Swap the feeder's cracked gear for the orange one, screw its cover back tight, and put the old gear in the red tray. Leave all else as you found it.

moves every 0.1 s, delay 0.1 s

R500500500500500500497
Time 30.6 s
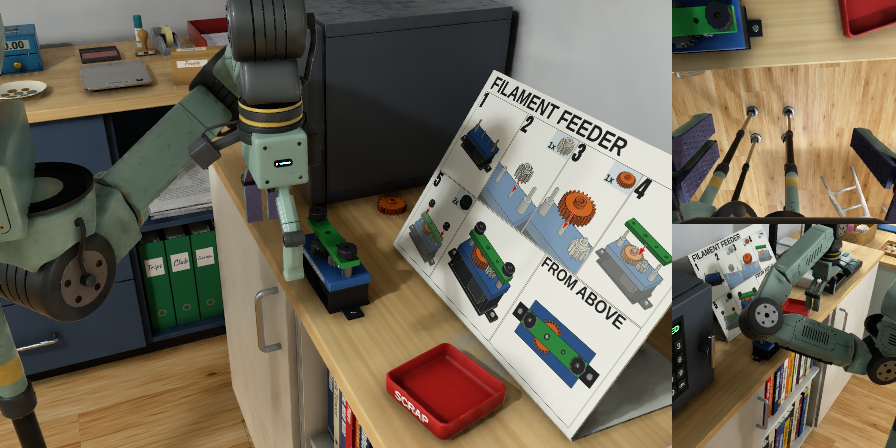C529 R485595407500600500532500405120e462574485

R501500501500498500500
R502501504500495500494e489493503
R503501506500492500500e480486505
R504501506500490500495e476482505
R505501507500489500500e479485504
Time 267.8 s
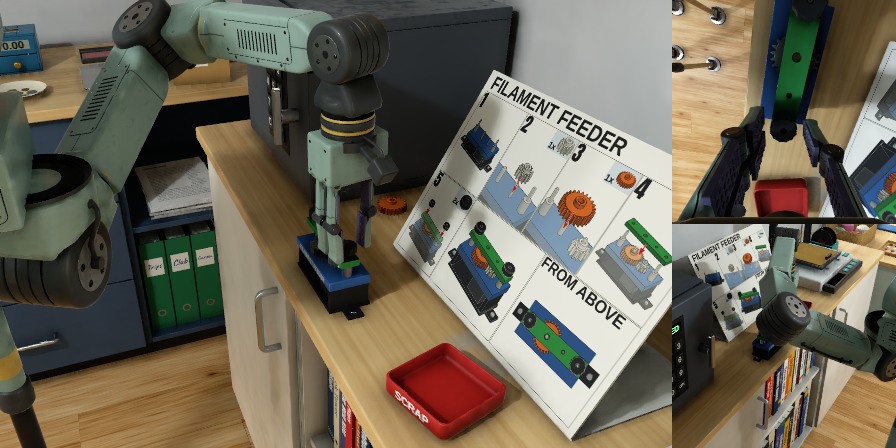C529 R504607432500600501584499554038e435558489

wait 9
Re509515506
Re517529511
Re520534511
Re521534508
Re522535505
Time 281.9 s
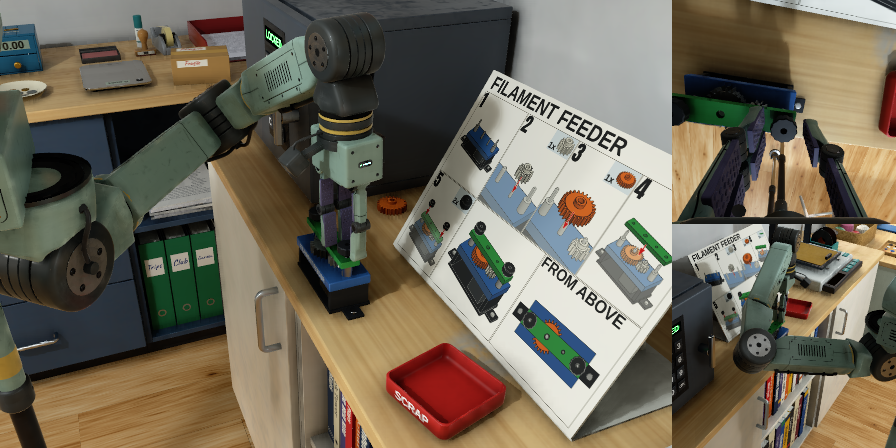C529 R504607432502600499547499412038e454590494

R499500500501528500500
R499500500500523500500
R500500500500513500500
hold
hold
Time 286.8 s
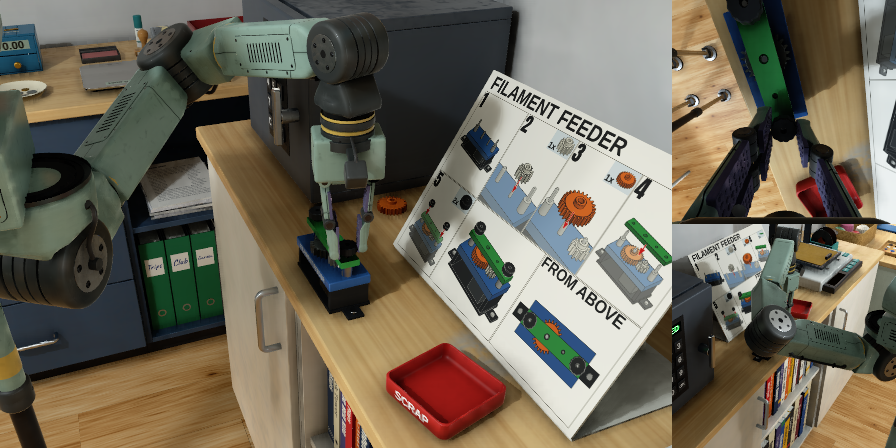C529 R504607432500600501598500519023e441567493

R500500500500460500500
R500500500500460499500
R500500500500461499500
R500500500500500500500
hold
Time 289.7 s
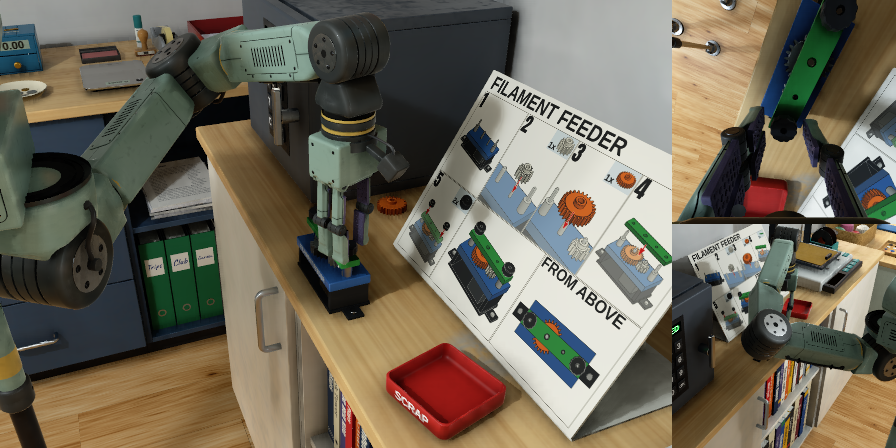C529 R504607432500600501570499571038e444572494

Re518527501
hold
hold
hold
hold
hold
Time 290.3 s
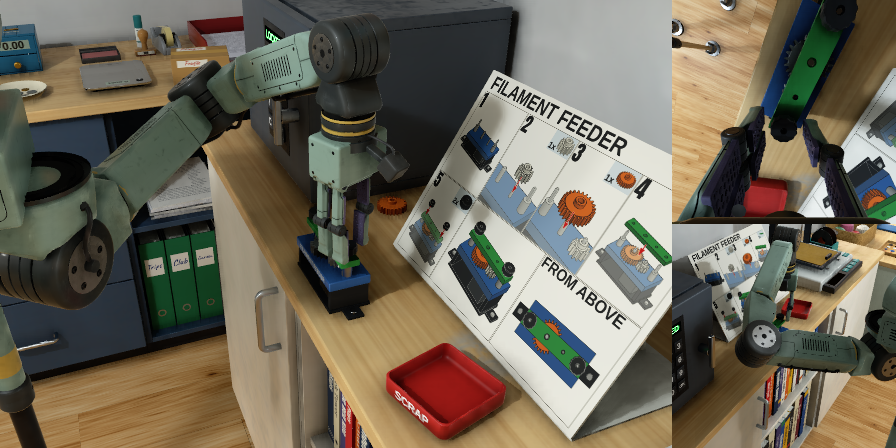C529 R504607432500600501570499571038e451583494

Re496498500
R500500500499500500500e494494501
hold
R500500501499500499500e493494501
R500500500
hold
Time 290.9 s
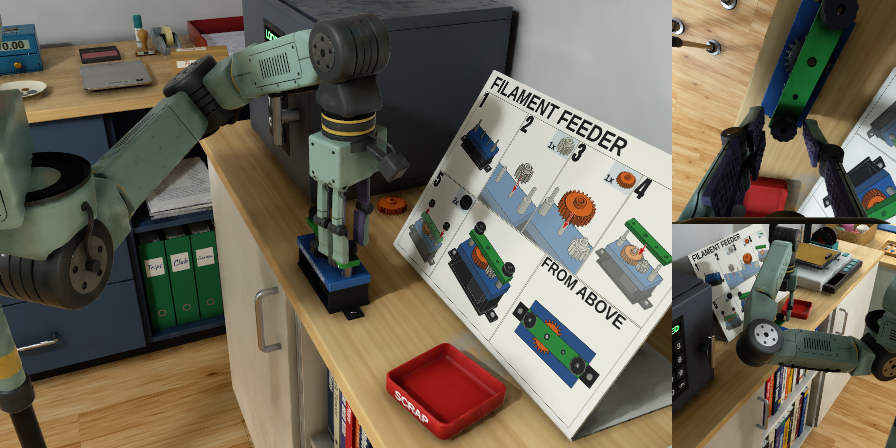C529 R504607432500600500570500571038e449580495

Re498497500
hold
hold
R500500500500502500500
R500500500500513500500
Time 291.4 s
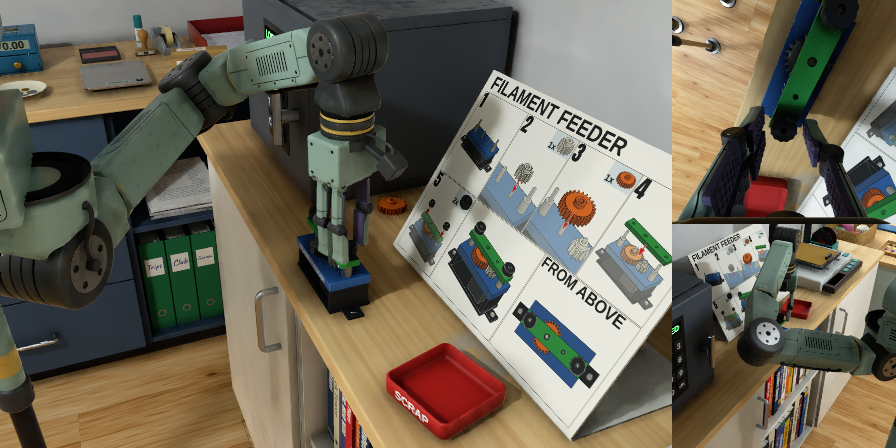C529 R504607432501600500570500571038e448579495

R500500500500524500500
R500500500500529500500
R500500500500530500500
R500500500500531500500
R500500500500530500500
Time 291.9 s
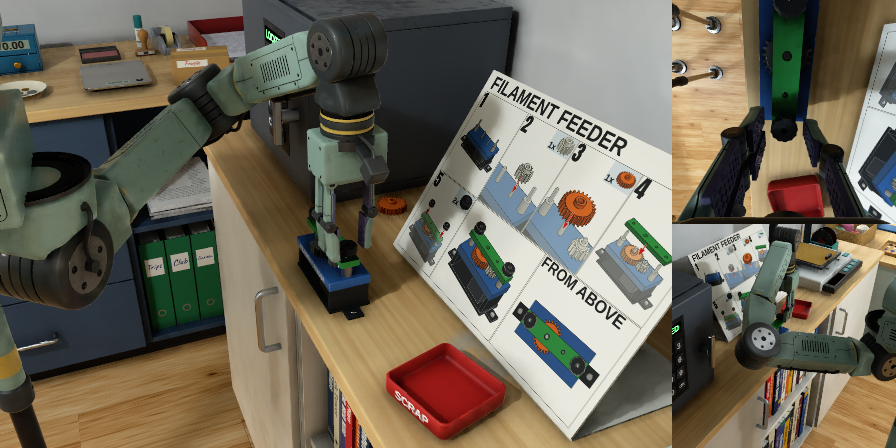C529 R504607432501600499593500536038e451585495

R500500500500530500500
R500500500501531500500
R500500499501530500500
R500500499500530500500
R500500500500530500500
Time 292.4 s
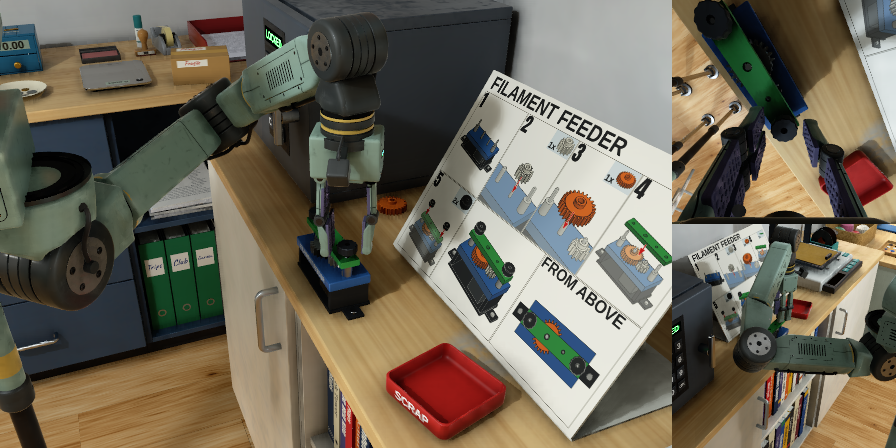C529 R504607432500600500598500479038e454589494

R500500500500531500500
R500500500500530500500
R501500500500530500500
R501500500500530499500
R500500500500531499500
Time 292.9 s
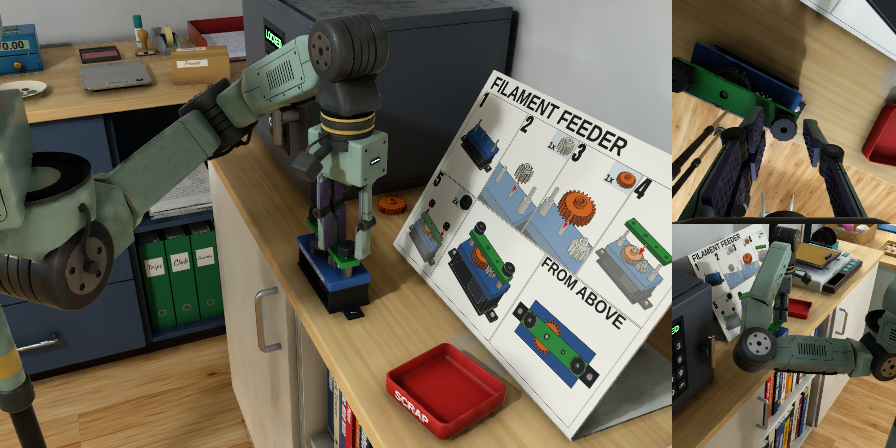C529 R504607432500600499571499430038e454589494

R499500500501531500500
R500500500501528500500
R500500500500517500500
hold
R500500501500501500500
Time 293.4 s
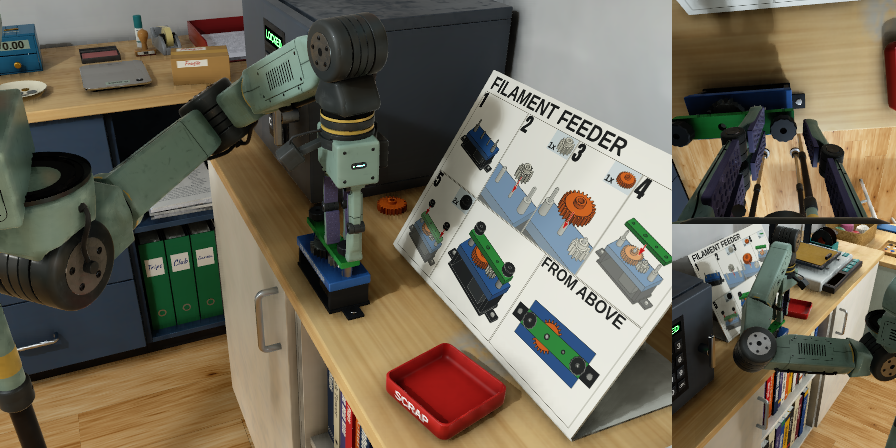C529 R504607432501600500529500404038e454589494

hold
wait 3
R500500500500500500462
hold
hold
hold
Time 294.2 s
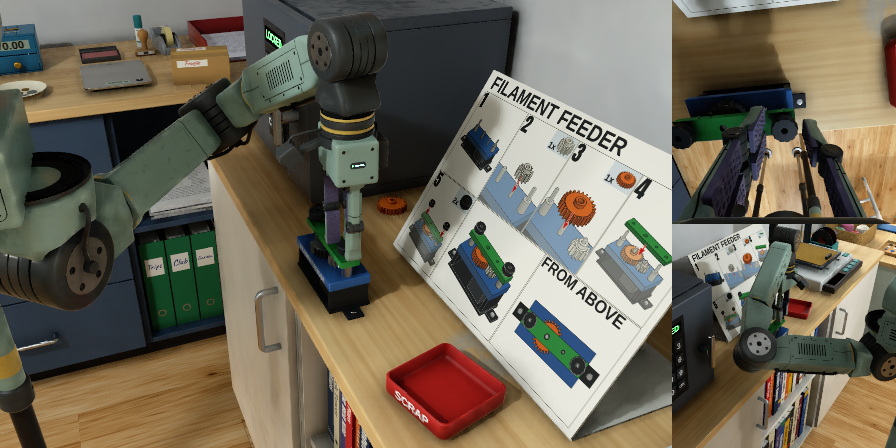C529 R504607432501600500528500404034e454589494

hold
hold
hold
hold
hold
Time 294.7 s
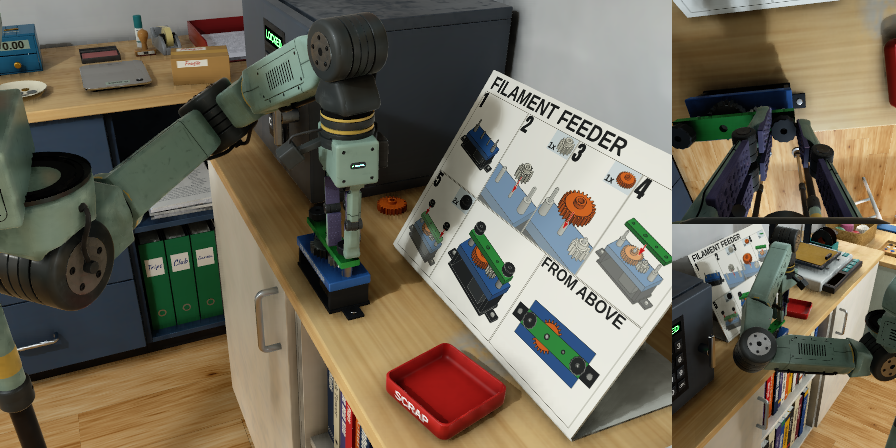C529 R504607432501600500528499404024e454589494

hold
hold
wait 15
R500500500500491500500
R500500500500476500500
R500500500500466500500
